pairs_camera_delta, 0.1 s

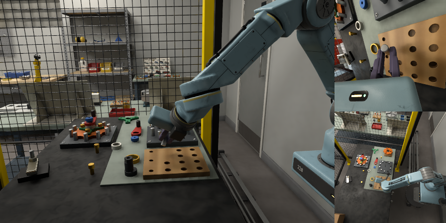R 3 75 670, -37 59 71, 92 36 18, 13. Base. Camera 318, -3 -96 -27

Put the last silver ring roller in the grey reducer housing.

position x=+7 y=-4 z=+12 rotation rx=+3.3 ry=-2.8 rz=-2.3 grip=-13
